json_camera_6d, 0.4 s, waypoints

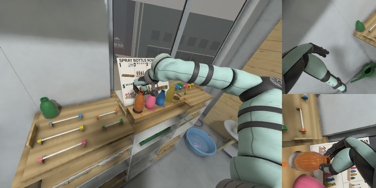R -3 -7 480, 5 61 79, -87 -36 33, 20, tips 13 21 104, 17 53 105, 3 54 105. L -463 38 -38, -15 82 55, 50 54 -68, 81, tips 13 10 103, 18 -89 104, 3 -90 105. Base. Head -31 19. Camera 414, 15 -82 -55
{"right": {"position": [-0.003, -0.007, 0.480], "rotation": [-0.487, 0.708, -0.511, -0.872, -0.360, 0.332], "gripper": 0.020, "thumb": [0.013, 0.021, 0.104], "index": [0.017, 0.053, 0.105], "middle": [0.003, 0.054, 0.105]}, "left": {"position": [-0.463, 0.038, -0.038], "rotation": [0.854, -0.169, 0.492, 0.498, 0.541, -0.678], "gripper": 0.081, "thumb": [0.013, 0.010, 0.103], "index": [0.018, -0.089, 0.104], "middle": [0.003, -0.090, 0.105]}, "base": [0.000, 0.000, 0.000], "head": [-0.548, 0.337]}

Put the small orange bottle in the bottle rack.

{"right": {"position": [-0.009, 0.012, 0.489], "rotation": [-0.490, 0.698, -0.522, -0.871, -0.366, 0.327], "gripper": 0.004, "thumb": [0.014, 0.030, 0.102], "index": [0.017, 0.047, 0.104], "middle": [0.003, 0.052, 0.104]}, "left": {"position": [-0.463, 0.038, -0.038], "rotation": [0.854, -0.170, 0.491, 0.498, 0.541, -0.678], "gripper": 0.081, "thumb": [0.013, 0.010, 0.103], "index": [0.018, -0.089, 0.104], "middle": [0.003, -0.090, 0.105]}, "base": [0.000, 0.000, 0.000], "head": [-0.548, 0.337]}
